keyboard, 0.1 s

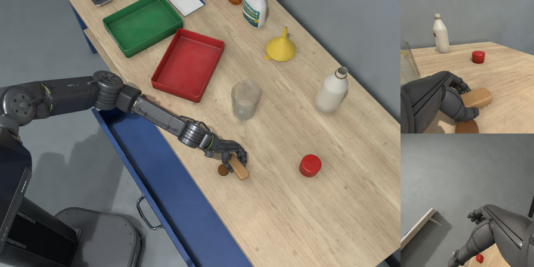R -84 814 50, 38 -11 92, 93 0 -38, 81, tips 13 -10 103, 18 89 104, 3 89 105, -11 90 102, -24 88 86. L 84 1229 463, 31 78 -55, -85 -3 -52, 31, tips 13 -16 105, 17 -60 105, 4 -59 105, -11 -56 102, -23 -69 92. Camera 2159, -3 90 43, 100 3 0

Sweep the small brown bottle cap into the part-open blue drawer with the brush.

L> a10 s6 x15
